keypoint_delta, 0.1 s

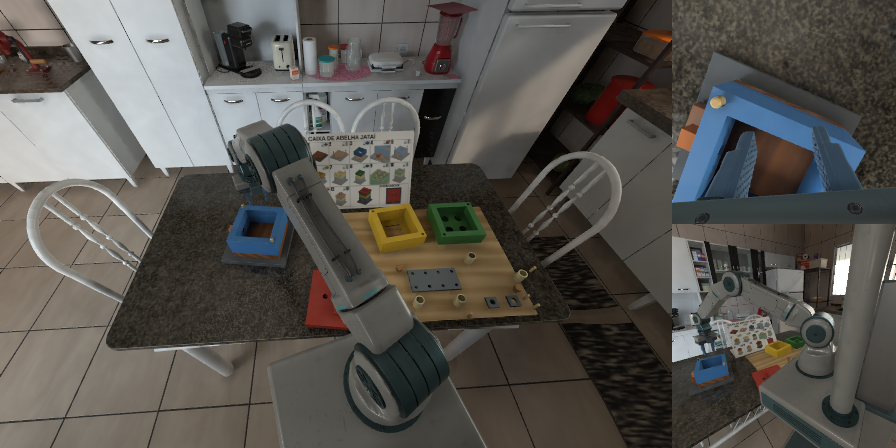R -273 679 672, -5 99 12, 91 0 40, 44. Base. Camera 838, 0 77 64, 100 0 0

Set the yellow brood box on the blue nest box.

R554496496503501498505501495 B500500500
